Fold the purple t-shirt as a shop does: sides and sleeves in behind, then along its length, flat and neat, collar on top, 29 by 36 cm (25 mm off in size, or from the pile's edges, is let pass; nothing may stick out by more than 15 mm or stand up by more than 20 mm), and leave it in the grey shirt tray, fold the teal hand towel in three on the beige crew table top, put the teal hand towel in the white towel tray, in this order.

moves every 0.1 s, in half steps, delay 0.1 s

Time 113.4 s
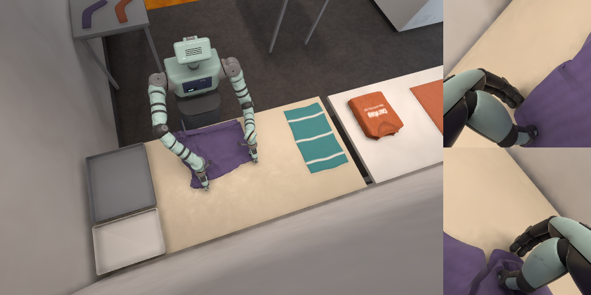C570 R487853312502600495530495405031t513519604i517561605m503564605e427772373 L567855359500600500454500589034t513483604i518437605m503435605e560832451

Rt500503500i500497500m500499500 Lt503475493i499518496m500509498
Rt501515497i500489498m500496499 Lt503472490i499519494m500511497
Rt500503500i500499500m500499500 Lt501485495i500510497m500508498
Rt501510498i500495499m500495499 L498496501t500498500i500503500m500503500
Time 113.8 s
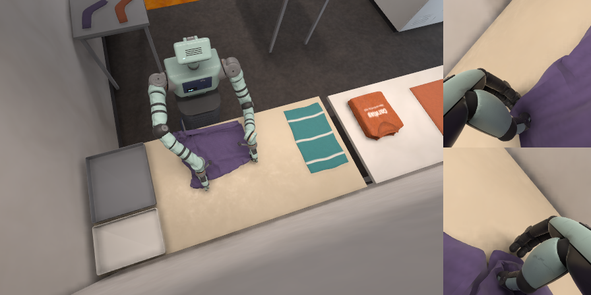C570 R488853312502600495530495405022t513524603i518556604m503562605e427772373 L567856359500600500454500589004t514464600i517451602m503444603e560832451

Rt501512497i500493498m500494499 Lt500502502i500501501m500500502
R498496504t501508498i500494499m500496499 Lt500504503i500500501
Rt500504499m500497500 Lt499504502m500499501
Rt499498501i500501501 Lt499508502i501496501m500498501
